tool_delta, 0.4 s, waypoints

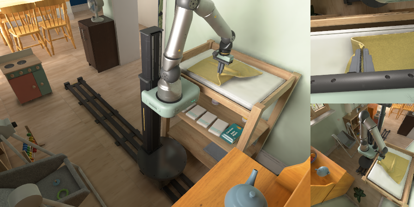R 411 690 1128, 0 100 0, -67 0 74, 4. Base. Camera 1689, 0 65 76, 100 -1 0

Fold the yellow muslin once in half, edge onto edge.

R499595493500500501502 B499500500
